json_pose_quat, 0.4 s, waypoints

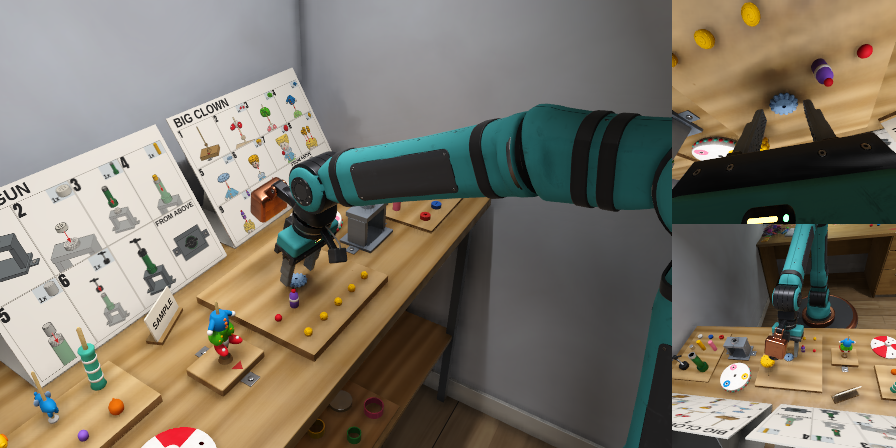R 711 74 30, 30 4 -95, -16 99 0, 53. Camera 50 528 645, 65 -54 -54, -64 -77 -1
{"arm": {"position": [0.711, 0.074, 0.030], "rotation": [0.153, -0.078, 0.985, 0.010], "gripper": 0.053}}

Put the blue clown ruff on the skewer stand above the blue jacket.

{"arm": {"position": [0.716, 0.074, 0.016]}}
